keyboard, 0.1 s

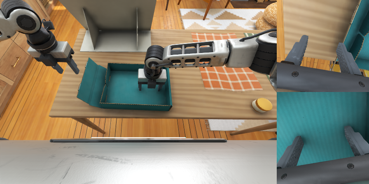R 54 508 281, 0 100 0, 100 0 -3, 79. L -277 384 293, 2 100 -1, 100 -2 -4, 55. Base. Head 0 63. Camera 523, 0 89 46, 100 0 0

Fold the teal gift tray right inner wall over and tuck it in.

L> a2 f6
